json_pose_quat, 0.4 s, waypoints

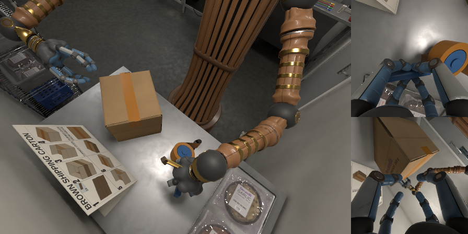R 707 -324 1148, -21 88 -42, -19 38 90, 60, tips 0 -40 179, 40 0 179, 0 40 179, -40 0 179. L 808 247 996, 14 -12 -98, -54 -84 2, 17, tips 0 19 174, 13 7 172, -12 -18 174, -23 -6 177. Base. Camera 904 208 1700, -41 -18 -89, -56 82 9
{"right": {"position": [0.707, -0.324, 1.148], "rotation": [0.038, 0.139, -0.830, -0.538], "gripper": 0.060, "thumb": [0.000, -0.040, 0.179], "index": [0.040, 0.000, 0.179], "middle": [0.000, 0.040, 0.179], "ring": [-0.040, 0.000, 0.179]}, "left": {"position": [0.808, 0.247, 0.996], "rotation": [0.037, 0.956, -0.278, 0.084], "gripper": 0.017, "thumb": [0.000, 0.019, 0.174], "index": [0.013, 0.007, 0.172], "middle": [-0.012, -0.018, 0.174], "ring": [-0.023, -0.006, 0.177]}, "base": [0.000, 0.000, 0.000]}

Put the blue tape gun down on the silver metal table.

{"right": {"position": [0.691, -0.376, 1.105], "rotation": [0.150, -0.076, -0.786, -0.594]}, "left": {"position": [0.784, 0.263, 0.959], "rotation": [0.007, 0.913, -0.408, 0.000], "gripper": 0.003, "thumb": [-0.001, -0.003, 0.158], "index": [-0.009, -0.019, 0.155], "middle": [0.005, 0.013, 0.152], "ring": [0.012, 0.019, 0.150]}, "base": [0.000, 0.000, -0.001]}
